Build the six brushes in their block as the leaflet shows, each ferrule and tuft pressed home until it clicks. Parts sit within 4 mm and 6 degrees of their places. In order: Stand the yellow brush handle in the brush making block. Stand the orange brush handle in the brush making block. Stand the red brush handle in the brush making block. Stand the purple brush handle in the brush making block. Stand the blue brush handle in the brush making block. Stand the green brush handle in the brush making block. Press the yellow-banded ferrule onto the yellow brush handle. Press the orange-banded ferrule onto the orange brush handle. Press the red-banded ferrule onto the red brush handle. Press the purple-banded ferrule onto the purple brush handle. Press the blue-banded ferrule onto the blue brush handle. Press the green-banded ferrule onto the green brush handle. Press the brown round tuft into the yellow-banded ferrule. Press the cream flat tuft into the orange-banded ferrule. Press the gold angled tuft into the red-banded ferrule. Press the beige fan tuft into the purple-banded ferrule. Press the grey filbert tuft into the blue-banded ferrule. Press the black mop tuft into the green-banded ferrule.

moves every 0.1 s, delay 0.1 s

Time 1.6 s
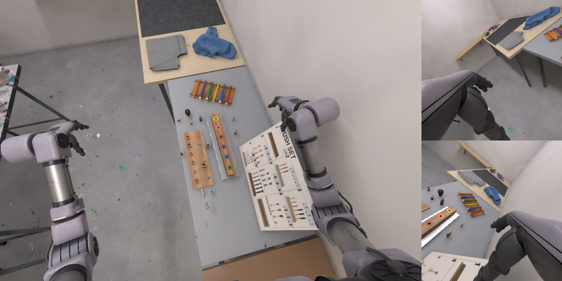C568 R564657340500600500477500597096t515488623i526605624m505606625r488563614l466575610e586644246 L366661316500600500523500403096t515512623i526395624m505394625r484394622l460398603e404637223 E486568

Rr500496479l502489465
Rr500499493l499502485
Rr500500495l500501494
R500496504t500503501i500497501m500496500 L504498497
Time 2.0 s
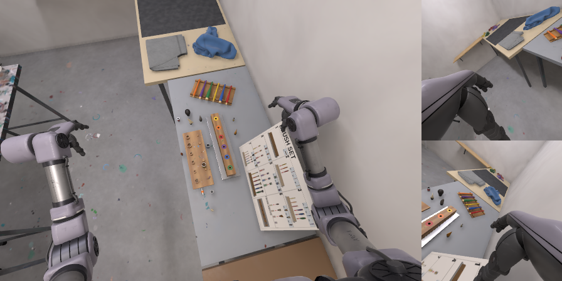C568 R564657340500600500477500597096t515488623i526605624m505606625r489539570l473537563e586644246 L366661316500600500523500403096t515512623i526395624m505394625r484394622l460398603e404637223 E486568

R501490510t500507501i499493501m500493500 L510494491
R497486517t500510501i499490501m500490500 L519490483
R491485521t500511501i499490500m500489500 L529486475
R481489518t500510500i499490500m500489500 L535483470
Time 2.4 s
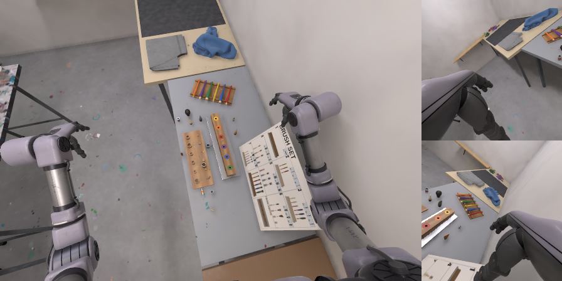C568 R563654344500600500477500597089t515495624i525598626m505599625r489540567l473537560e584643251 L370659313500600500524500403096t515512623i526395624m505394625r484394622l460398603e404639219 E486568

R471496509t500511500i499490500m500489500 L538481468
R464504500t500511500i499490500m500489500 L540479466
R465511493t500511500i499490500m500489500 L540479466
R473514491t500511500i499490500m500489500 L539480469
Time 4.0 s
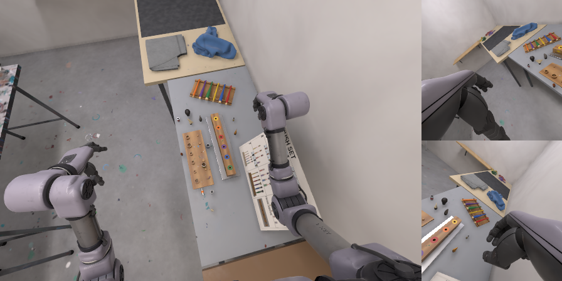C568 R544657346500600500477500597019t515530625i522563625m505564625r489540566l473537560e556648253 L402642286500600500523500403096t515512623i526395624m505394625r484394622l460398603e419649205 E486568

B519513493
L499499501 B523516491
B528519488
B532523486
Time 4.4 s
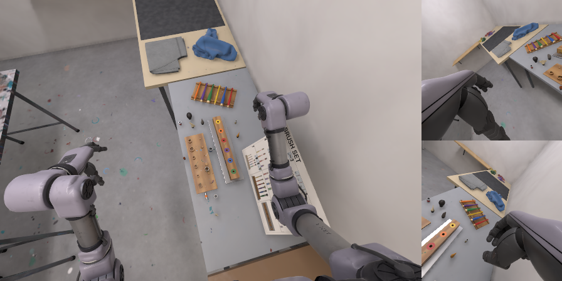C568 R550656346500600500477500597019t515530625i522563625m505564626r489540566l473537560e562647253 L408641286500600500524500403096t515512623i526395624m505394625r484394622l460398603e425648204 E486568

B536525485
B540528484
B544530482
B546532481
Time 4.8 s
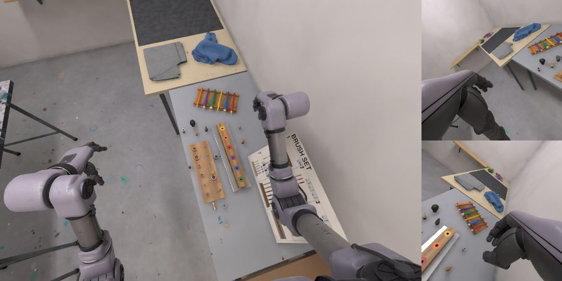C569 R549659346500600500477500597019t515530625i522563625m505564626r489540566l473537560e560649253 L406644286500600500523500403096t515512623i526395624m505394625r484394622l460398603e423651205 E486568

B549534479
B552536478
B555538477
B558539476
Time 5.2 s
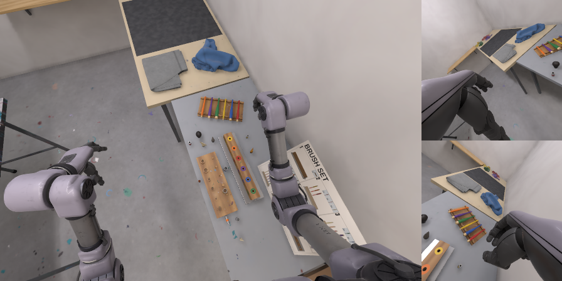C568 R551656349500600500477500597019t515530625i522563625m505564626r489540566l473537560e563646255 L409641289500600500523500403096t515512623i526395624m505394625r484394622l460398603e426648207 E486568

B559540476
B561541475
B562542475
B562543474
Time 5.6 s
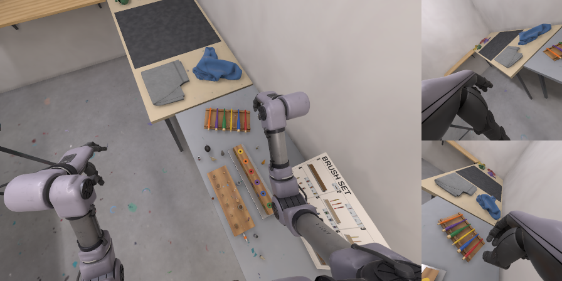C568 R550657346500600500479500598019t515530625i522563625m505564626r489540566l473537560e560648252 L406642288500600500521500402096t515512623i526395624m505394625r484394622l460398603e422649207 E486568

B563543474
B565544473
B563543474
B563543474
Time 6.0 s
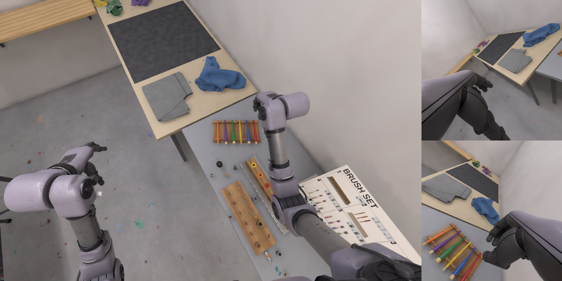C568 R551654348500600500478500598019t515530625i522563625m505564626r489540566l473537560e562645255 L408639290500600500522500402096t515512623i526395624m505394625r484394622l460398603e424646208 E486568

B562542474
B562542475
B560541475
B558540476
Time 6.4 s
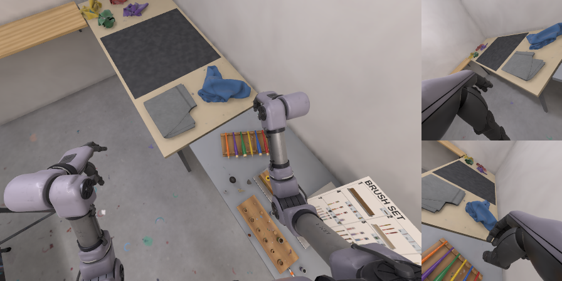C567 R552656347500600500477500597019t515530625i522563625m505564626r489540566l473537560e563646254 L409641288500600500523500403096t515512623i526395624m505394625r484394622l460398603e425648206 E486568

B556538476
B554537478
B549534480
B547532481
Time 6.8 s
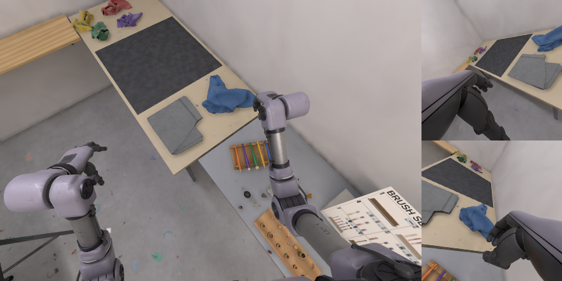C568 R552656349500600500478500597019t515530625i522563625m505564626r489540566l473537560e563646256 L409641291500600500522500403096t515512623i526395624m505394625r484394622l460398603e425648209 E486568

B543529482
B539527484
B535525485
B532522487
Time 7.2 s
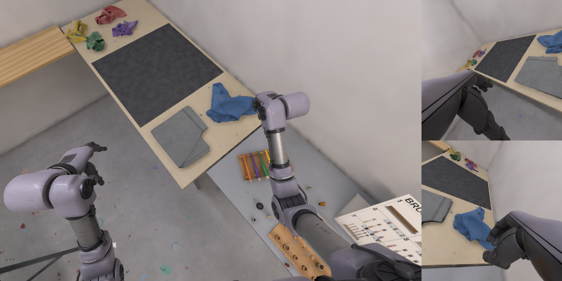C568 R548657347500600500476500597019t515530625i522563625m505564626r489540566l473537560e560648253 L405642286500600500524500403096t515512623i526395624m505394625r484394622l460398603e423649205 E486568

B527519489
B522516491
B519514492
B514510494
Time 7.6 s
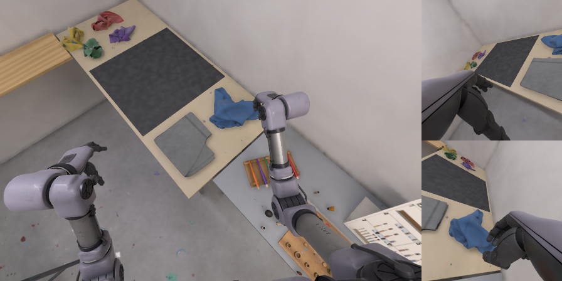C567 R551652347500600500477500597019t515530625i522563625m505564626r489540566l473537560e563642254 L409637288500600500523500403096t515512623i526395624m505394625r484394622l460398603e425644207 E486568

B509506496
B504503498
hold
hold
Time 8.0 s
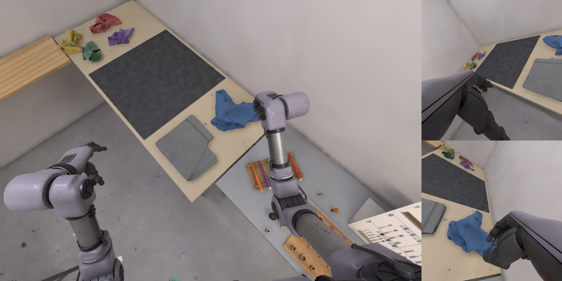C567 R550652343500600500476500597019t515530625i522563625m505564626r489540566l473537560e562642250 L408637283500600500524500403096t515512623i526395624m505394625r484394622l460398603e425644201 E486568

hold
hold
hold
R502502495500494501500
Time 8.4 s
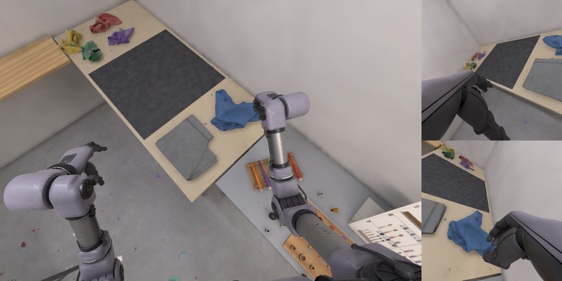C567 R550652343500600500476500597019t515530625i522563625m505564626r489540566l473537560e562642250 L408637282500600500524500403096t515512623i526395624m505394625r484394622l460398603e425644201 E486568

R505505490501487501500
R511510484501483501500
R514515480501481502500
R516518476500481502500
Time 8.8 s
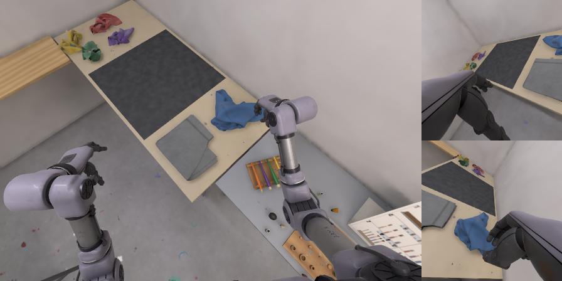C567 R553655338499600501459499591019t515530625i522563625m505564626r489540566l473537560e571643246 L408637282500600500524500403096t515512623i526395624m505394625r484394622l460398603e425644201 E486568

R517519474500481502500
R518522472501481503500
R519523472501481503500
R520525473500481502500
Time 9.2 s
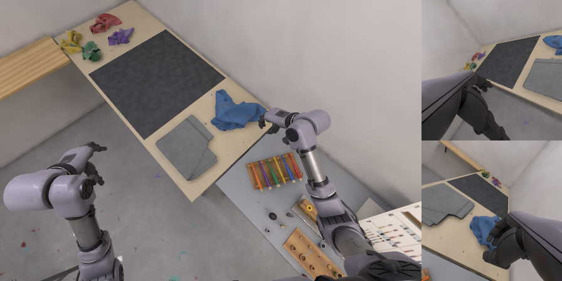C567 R560663328496600502435496576019t515530625i522563625m505564626r489540566l473537560e595640236 L408637282500600500524500403096t515512623i526395624m505394625r484394622l460398603e425644201 E486568

R520525474500481502500
R520525474501481503500
R521526473501480503500
R522527474501480502500
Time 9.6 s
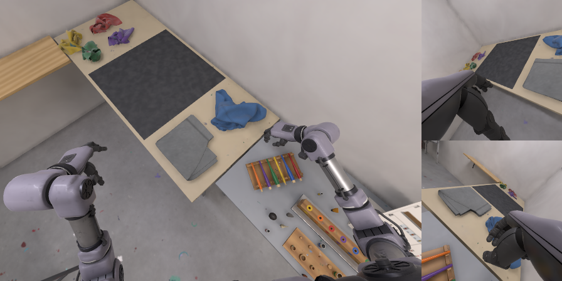C567 R568674316493600501417494555019t515530625i522563625m505564626r489540566l473537560e614630228 L408637282500600500524500403096t515512623i526395624m505394625r484394622l460398603e425644201 E486568

R521526476501481502500
R520527476500481502500
R520528477500481502500
R520528478500481502500
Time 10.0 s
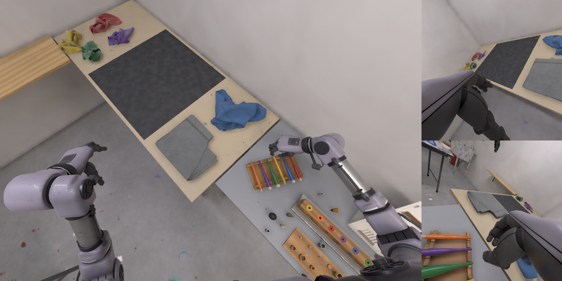C567 R576685306491600500405491530019t515530625i522563625m505564626r489540566l473537560e624622225 L408637282500600500524500403096t515512623i526395624m505394625r484394622l460398603e425644201 E486568

R519527479500481502500
R519527481501481502500
R518527483501481501500
R517526485501481501500
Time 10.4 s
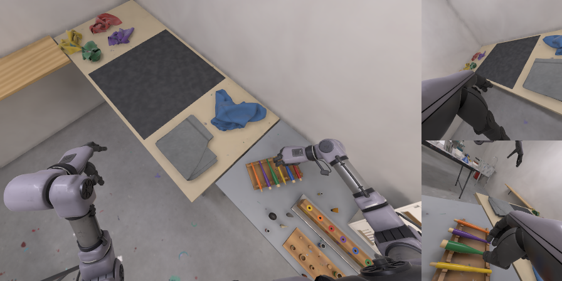C567 R584697298488599499401488503019t515530625i522563625m505564626r489540566l473537560e623623226 L408637282500600500524500403096t515512623i526395624m505394625r484394622l460398603e425644201 E486568

R514525487500481501500
R510521491500483501500
R506515496500488500500
R503508498500493500500
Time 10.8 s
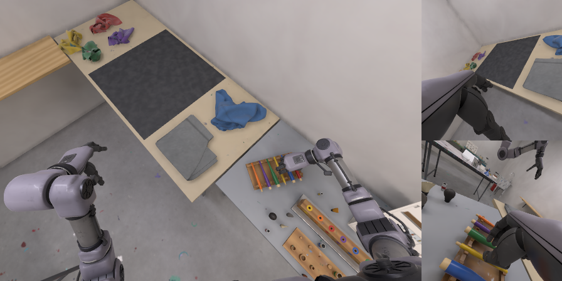C567 R590706293486599496403486478019t515530625i522563625m505564626r489540566l473537560e616628230 L408637282500600500524500403096t515512623i526395624m505394625r484394622l460398603e425644201 E486568

hold
R500501500
hold
hold
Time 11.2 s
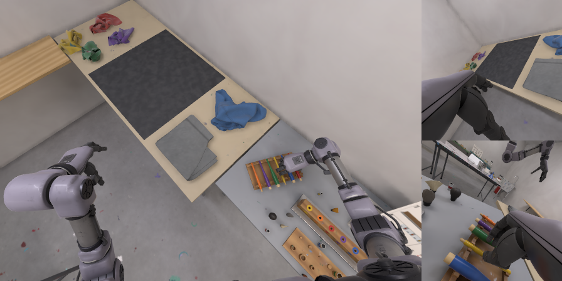C567 R590708292486599495404486474019t515530625i522563625m505564626r489540566l473537560e613630232 L408637282500600500524500403096t515512623i526395624m505394625r484394622l460398603e425644201 E486568

R500504501
R500510502
R500515502
R500516501
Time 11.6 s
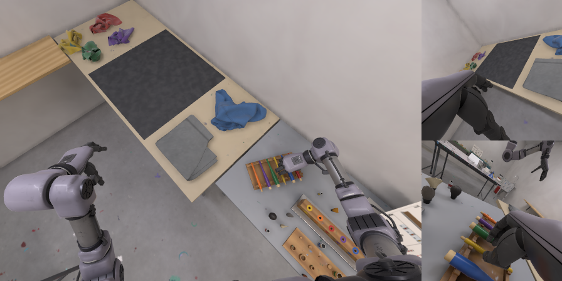C567 R590710293486599495404486475019t515530625i522563625m505564626r489540566l473537560e612631233 L408637282500600500524500403096t515512623i526395624m505394625r484394622l460398603e425644201 E486568

R500513500
R500509500
R500505500
hold
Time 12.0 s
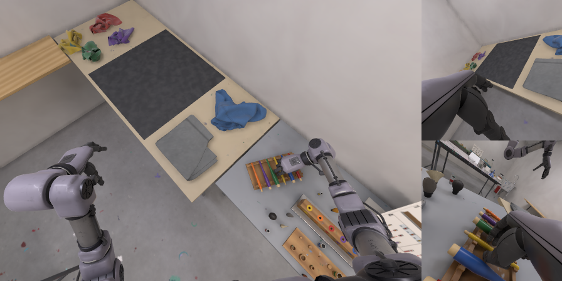C567 R590715293486599495404485475019t515530625i522563625m505563626r489540566l473537560e608633236 L408637282500600500524500403096t515512623i526395624m505394625r484394622l460398603e425644201 E486568

hold
hold
Rt500503500i500498501m500497500
Rt500506500i500496501m500494500
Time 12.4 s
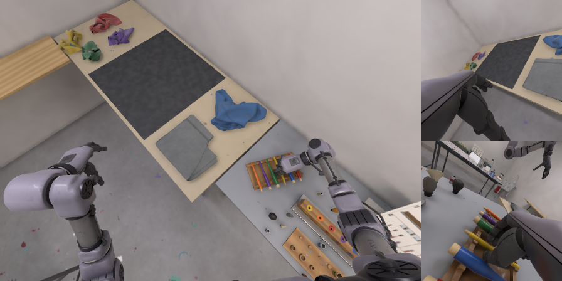C567 R590716293486599495404486475018t515530625i522563625m505563626r489540566l473537560e607633236 L408637282500600500524500403096t515512623i526395624m505394625r484394622l460398603e425644201 E486568

Ri500495500
Rt500505500i499494500m500495500
Rt500505498i500495498m500497498
Rt501514495i499492497m500493496r500501498l500500498
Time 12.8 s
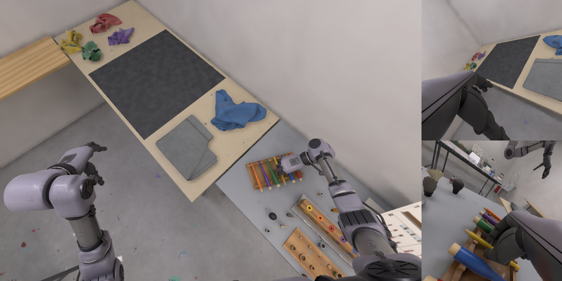C567 R590716293486599495404486475008t515535625i521558626m505558626r489540566l473537560e607633236 L408637282500600500524500403096t515512623i526395624m505394625r484394622l460398603e425644201 E486568

Rt502520492i499490496m500491495r500500497l500500497
Rr500500497
Rt503521492i499489496m500490496r500500497l500500497
Rr500500497
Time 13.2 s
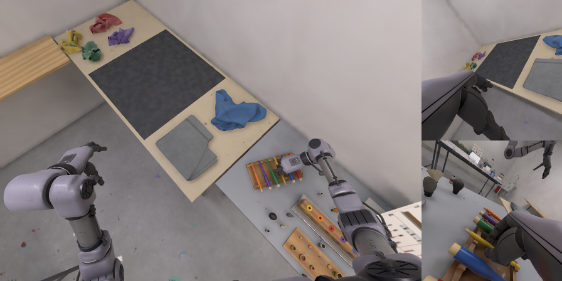C567 R590716293486599495404486475005t515537624i521557625m505557625r489540563l473537557e607633236 L408637282500600500524500403096t515512623i526395624m505394625r484394622l460398603e425644201 E486568

R500498500t503520492r500500497l500500498
R500494500t503519492i499490496m500491495r500501497l500500498
R500490501t502518493i499491496r500501497l500501498
R500486501t502517494m500492496l500501498
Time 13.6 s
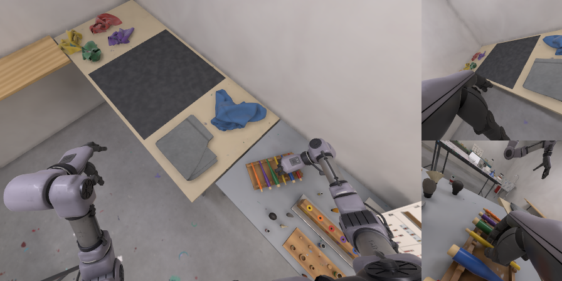C567 R590714293487599495404486474005t515537624i521557625m505556625r488541559l473537554e608633235 L408637282500600500524500403096t515512623i526395624m505394625r484394622l460398603e425644201 E486568

R499485500r500501498l500501498
R500487499t502519493i499490497
R500491500
R500496500r500501499l500501499
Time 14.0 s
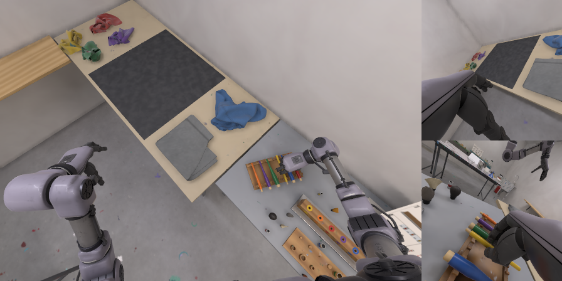C567 R590708293487599496404486474005t515537624i521557625m505556625r488542556l473538552e612631233 L408637282500600500524500403096t515512623i526395624m505394625r484394622l460398603e425644201 E486568

hold
Rt502517493i499491496l500501499
Rt502516494m500493497l500501500
Rt503516494r500496502l500501500
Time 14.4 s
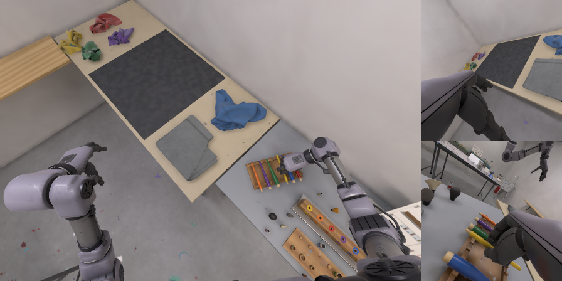C567 R590708293487599495404486475005t515537624i521557625m505556625r488543556l472539551e613630233 L408637282500600500524500403096t515512623i526395624m505394625r484394622l460398603e425644201 E486568

hold
Ri499491497r500496502
Rt502516494r500498501
hold
